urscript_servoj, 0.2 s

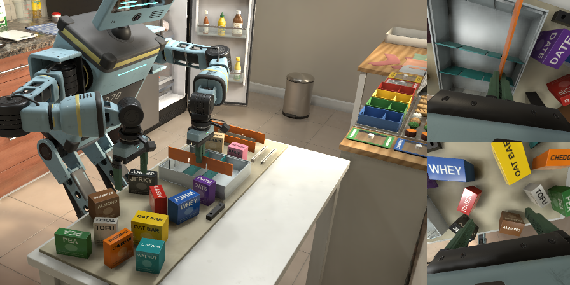R joints 122 72 -91 116 -89 91 -136, 440 -370 166, 0 0 -100, 0 -100 0, 110. L joints 122 1 -103 80 -84 78 -102, 494 -55 105, 0 1 -100, 0 -100 -1, 2. Torso joints 382. Base. Camera 1202 -1352 876, -41 81 -43, 88 47 5
servoj([2.1208, 1.2649, -1.5898, 2.0261, -1.5453, 1.5921, -2.3815]) # right
rq_move(0) # right
servoj([2.1369, 0.0245, -1.8051, 1.4022, -1.4707, 1.3596, -1.7811]) # left
rq_move(250) # left
set_torso([0.382])
set_base([0.000, 0.000, 0.0000])

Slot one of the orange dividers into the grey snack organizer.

servoj([2.1347, 0.0255, -1.8034, 1.3987, -1.4694, 1.3573, -1.7844]) # left
rq_move(255) # left
set_base([0.000, 0.000, -0.0001])
